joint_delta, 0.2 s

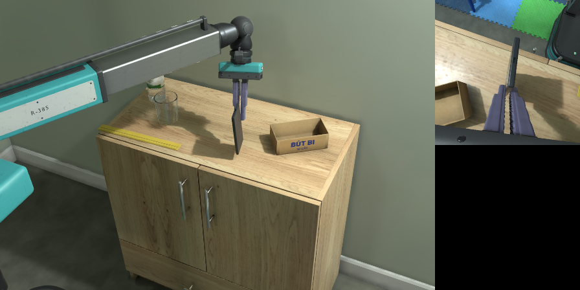R joints 29 89 346 -17 -105 -44, 705 -431 928, -38 -14 -91, -22 97 -6, 8. Torso joints 653. Camera -553 -1040 1943, 68 38 -63, 45 -89 -4

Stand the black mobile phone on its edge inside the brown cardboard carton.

R507520486519547552492
